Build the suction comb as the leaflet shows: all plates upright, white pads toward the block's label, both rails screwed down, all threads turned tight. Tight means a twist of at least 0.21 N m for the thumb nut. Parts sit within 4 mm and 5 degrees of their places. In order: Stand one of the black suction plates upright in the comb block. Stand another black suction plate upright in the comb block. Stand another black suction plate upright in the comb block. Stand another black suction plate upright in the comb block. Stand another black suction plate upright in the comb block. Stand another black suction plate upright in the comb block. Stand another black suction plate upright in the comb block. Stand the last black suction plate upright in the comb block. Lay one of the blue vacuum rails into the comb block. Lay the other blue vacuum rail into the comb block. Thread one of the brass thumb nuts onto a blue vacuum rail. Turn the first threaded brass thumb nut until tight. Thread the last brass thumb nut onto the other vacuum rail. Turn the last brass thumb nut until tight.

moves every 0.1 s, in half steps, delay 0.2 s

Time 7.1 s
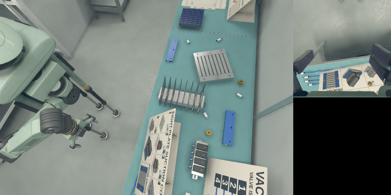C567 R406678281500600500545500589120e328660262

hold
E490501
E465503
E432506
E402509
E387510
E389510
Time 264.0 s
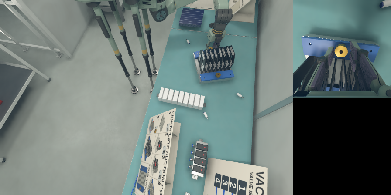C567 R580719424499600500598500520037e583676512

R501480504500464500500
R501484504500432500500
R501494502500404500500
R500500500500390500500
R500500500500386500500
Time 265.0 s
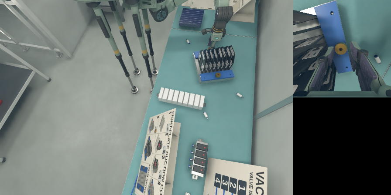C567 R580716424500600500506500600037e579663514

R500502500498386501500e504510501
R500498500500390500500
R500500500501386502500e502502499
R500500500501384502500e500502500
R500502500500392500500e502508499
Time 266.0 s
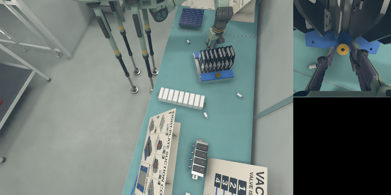C567 R580716424500600500403499476037e579662514

R500506500500492500500
R500502500
hold
R500500500500502500490
hold
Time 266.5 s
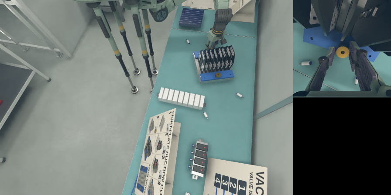C567 R580719424500600500408500461034e578661514

hold
R503500501
R503500501500506500500
R503500501499546498493
R503500501499588498504
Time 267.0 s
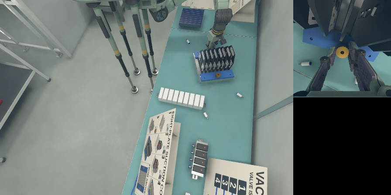C567 R580719423499600500408499462029e578661514

R503500501500608500500
R503500501500614500500
R503500503499614498500
R505500502499614498500
R505500502499614498500
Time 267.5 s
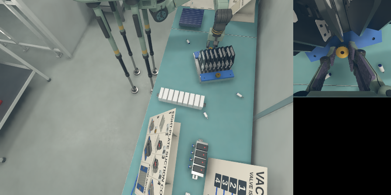C567 R580719423499600499406499533028e581668514

R505498502501614497500e501502497
R504498501501616497500
R504498501499616498500e498492501
R505498502499614498500e497488503
R505498502499612498500
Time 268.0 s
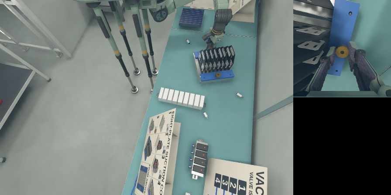C567 R579719423499600500482500598028e582673513

R504498501499614498500e501500502
R504498501499616498500e497492503
R504498501497612499500
R504498501497604499500
R504498501499570498500
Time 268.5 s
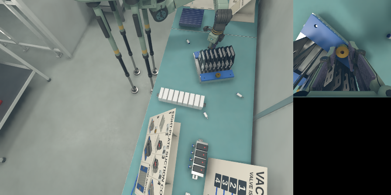C567 R579719424499600500569501572028e582672513

R504498501499528498500
hold
hold
R504498501499500498515
R504498501499500498509
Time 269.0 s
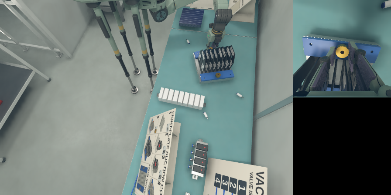C567 R579719424499600500598501520028e583676512

hold
hold
R501494502500492500500
R499484504500476500500
R499480504500448500500
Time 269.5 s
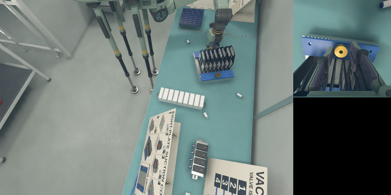C567 R580719424500600500598500520038e583676513

R499488503500416500500
R500498500500396500500
R500502500501390502500
R500500500501388502500
R500500500500386500500e486456507
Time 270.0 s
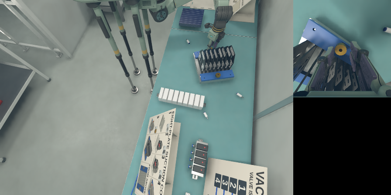C567 R580716425500600500571500571038e581669514

R502500499500386500500
R500500500500388500500e493484505
R500500500500390500500e499496503
R500500500500388500500e498496501
R500500500500388500500e500498500
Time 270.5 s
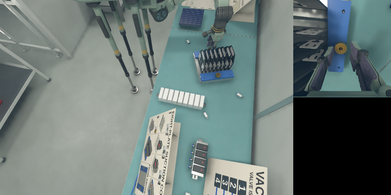C567 R580716425500600500474500597038e578661515

R500500500500388500500e501504502
R500500500500388500500e503504501
R500500500500386500500
R499502498500404500500e502506499
R501506496500432500500
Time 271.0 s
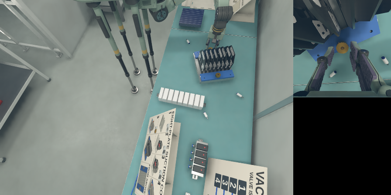C567 R580716425500600500404500527038e578661515

R500510494500454500500e505510496
R501512497500464500500
R500514500500476500496
R501510502500488500500
hold
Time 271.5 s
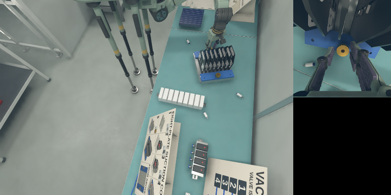C567 R580718424500600500406500467038e579661514

R500500500
R500500500500500500490
hold
hold
hold
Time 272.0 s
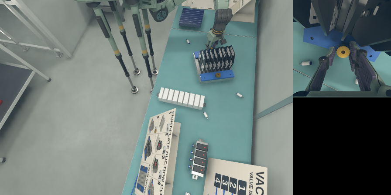C567 R580719424500600500408500462033e578661514

R504500501500508500500
R504500501500546500493
R503500501499588498504
R503500501499608498500
R504500501499614498500
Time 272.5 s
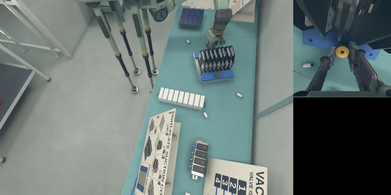C567 R580719424499600500405499467028e579663514

R504500501500616500500
R504498501499614498500
R504498501499614498500
R503498501499614498500e500504500
R504498501499614498500e498496501
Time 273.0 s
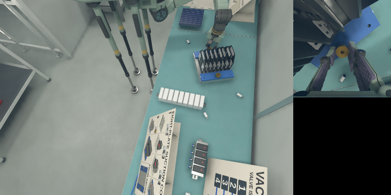C567 R580719424499600500427500569028e582671513

R504498501499616498500
R504498501499614498500e500496500
R504500501499616498500e499494503
R504500501499616498500e501500502
R504498501499614498500e497494503
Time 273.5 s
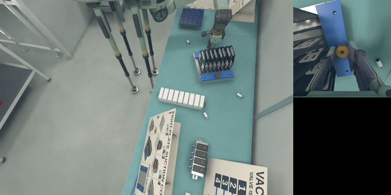C567 R580719424499600500522500597028e582673513

R504498501499614498500
R504498501497604499500
R504498501499570498500
R504498501500528500500
hold
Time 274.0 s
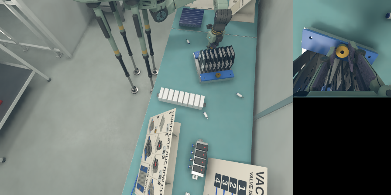C567 R579719424499600500592500540028e583675513

hold
R504498501499500498515
R504498501499500498509
hold
hold
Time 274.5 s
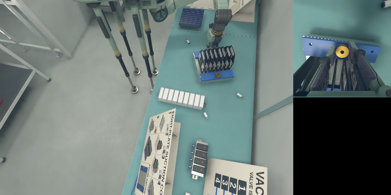C567 R579719424499600500598501520028e583676512

R500498500500498500500
R501488502500484500500
R502480506500464500500
R501484504500432500500e491466510
R500494500500404500500
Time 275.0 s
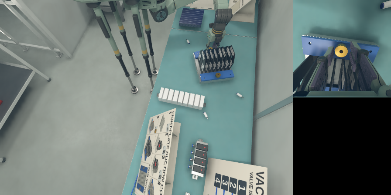C567 R580719424500600500598500522038e583675513

R500500500501388502500
R500500500501386502500
R500500500500386500500
R500500500500386500500
R498500501500386500500e491478505
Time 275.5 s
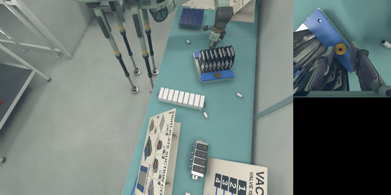C567 R580716424500600500555500583038e580666514

R500500500500386500500e497492503
R500500500500386500500e497492503
R500500500500384500500e501500502
R498500501500386500500e501502502
R500500500500386500500e503508501
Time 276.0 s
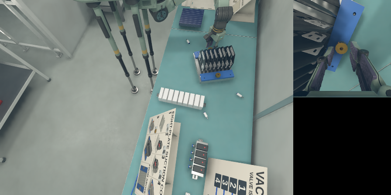C567 R580716424500600500447500585038e578660515

R501500502500386500500
R500500500500392500500e503504501
R501502497500416500500
R502508493500444500500e502506495
R501512496500462500500
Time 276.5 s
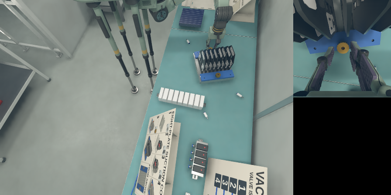C567 R580716425500600500400500507038e578660515

R499514498500470500496
R500510500500480500500
R498506501
hold
hold
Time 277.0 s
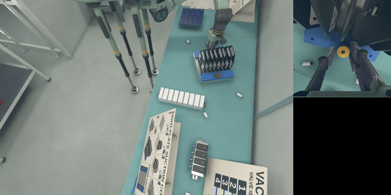C567 R580719424500600500407500463035e578660514

R500500500500502500490
hold
R503500501500500500500
hold
R503500501500506500500
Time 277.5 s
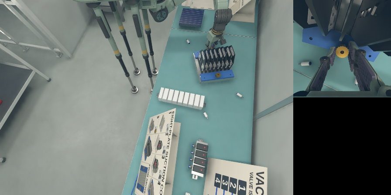C567 R580719424500600500408500462029e578661514

R503500501500546500493
R503500501499588498504
R503500501499610498500
R503500501499616498500
R505500502499614498500
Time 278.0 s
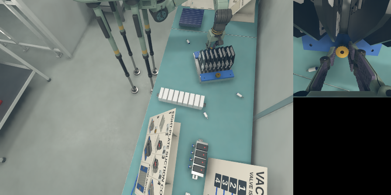C567 R580719424499600500402499483029e579664514

R505500502499612498500
R505500502499612498500
R504500501499614498500e503510497
R504500501499614498500e500496500
R504500501499616498500
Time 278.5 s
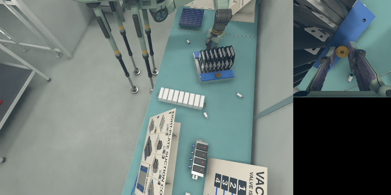C567 R580719424499600499435500576029e582673513

R504500501499616498500e500500500
R504500501499614498500e497492503
R505500502499614498500
R505500502497614499500e499502504
R505500502497616499500e498494505
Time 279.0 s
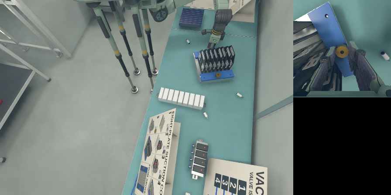C567 R580719424499600500543500590029e582673513

R505500502499606498500
R504500501499568498500
R504500501499528498500
hold
hold
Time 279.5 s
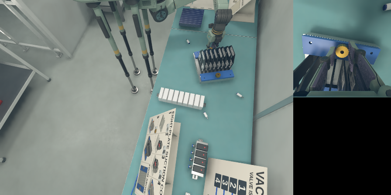C567 R580719424499600500597501525029e583675513

R505500502499500498514
R505500502499500498508
hold
hold
R500496500502498499500
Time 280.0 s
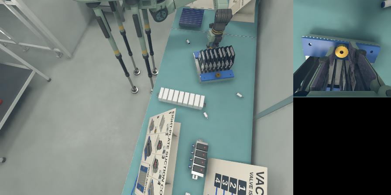C567 R580719424499600499598501520031e583675513

R501486502500484500500
R499480504500464500500
R499484504500432500500
R501494502500404500500
R500498500500390500500
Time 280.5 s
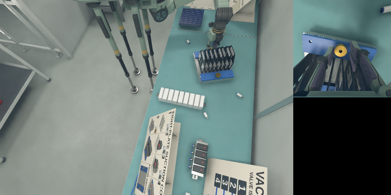C567 R580717424500600500595500533037e582673514

R500500500500388500500
R500500500501386502500
R500500500501386502500
R500500500500388500500e494482502
R500500500500386500500
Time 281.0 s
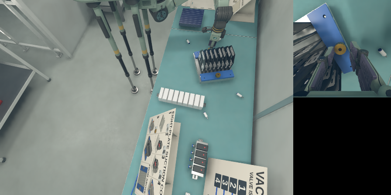C567 R580716425500600500537500593037e579664515

R500500500500388500500e498498501
R500500500500388500500e500504500
R499500498500386500500e504510501
R500500500500388500500e503502501
R500500500500388500500e496494501
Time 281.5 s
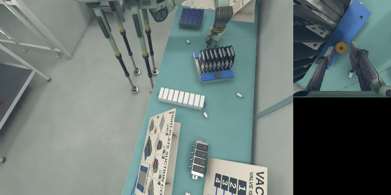C567 R580716425500600500430500571037e578661515

R500500500500394500500e500502500
R499504496500416500500
R500508494500444500500
R501512496500462500500
R499514498500468500496
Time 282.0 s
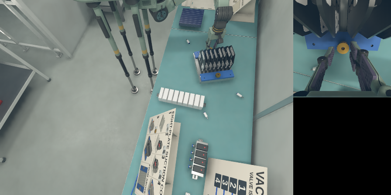C567 R580716424500600500401500490037e578661515

R500510500500480500500
R500506500
hold
hold
R500500500500502500491
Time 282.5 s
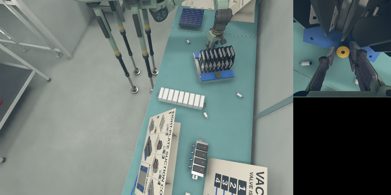C567 R580719424500600500408500461033e578659514

hold
R503500501500500500500
R503500501
R503500501500508500500
R503500501500546500493
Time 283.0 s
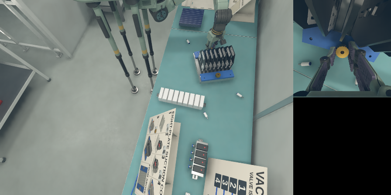C567 R580719424500600500408500462029e578659514

R503500501499588498504
R503500501499608498500
R504500501500612500500
R504500501500616500500
R504500501499614498500
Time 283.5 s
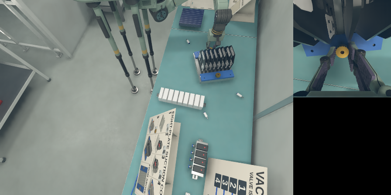C567 R580719423500600499401500513028e580664514

R504500501499614498500
R505500502499612498500
R505500502499614498500e501504502
R505500502499616498500
R507500502499616498500e501504502
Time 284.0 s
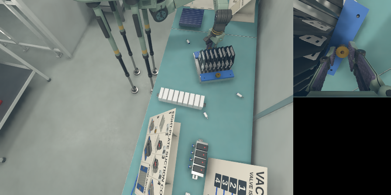C567 R580719423499600500452500588028e582673513

R507500502499614498500e497492503
R507500502499614498500
R507500502499612498500
R507500502497614499500
R507500502497606499500
